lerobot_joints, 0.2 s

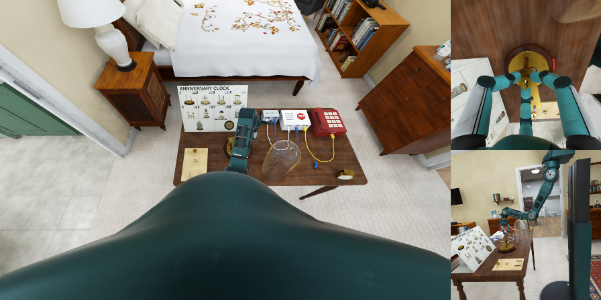R joints 15 25 85 -14 -72 -159, 554 -158 165, 0 0 -100, -80 60 0, 19, tips 0 -19 152, 15 9 152, -15 9 152. Torso joints 782. Base. Head -3 62. Camera 94 -3 877, 46 -2 -89, -5 -100 0
{"j1.pos": 15.3, "j2.pos": 24.9, "j3.pos": 84.6, "j4.pos": -14.4, "j5.pos": -72.1, "j6.pos": -159.0, "grip.pos": 13, "thumb_x.pos": 0.0, "thumb_y.pos": -18.9, "thumb_z.pos": 151.9, "index_x.pos": 15.0, "index_y.pos": 8.7, "index_z.pos": 151.7, "middle_x.pos": -15.2, "middle_y.pos": 8.7, "middle_z.pos": 151.7, "t1.pos": 781.9, "forward.pos": 0.0, "left.pos": 0.0, "turn_left.pos": 0.0, "pan.pos": -3.0, "tilt.pos": 62.4}

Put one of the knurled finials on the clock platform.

{"j1.pos": 15.2, "j2.pos": 24.6, "j3.pos": 83.6, "j4.pos": -14.6, "j5.pos": -71.0, "j6.pos": -158.6, "grip.pos": 3, "thumb_x.pos": 0.0, "thumb_y.pos": -9.7, "thumb_z.pos": 147.5, "index_x.pos": 5.0, "index_y.pos": 0.7, "index_z.pos": 146.6, "middle_x.pos": -6.1, "middle_y.pos": 1.7, "middle_z.pos": 146.7, "t1.pos": 781.9, "forward.pos": 0.0, "left.pos": 0.0, "turn_left.pos": 0.0, "pan.pos": -3.0, "tilt.pos": 62.4}
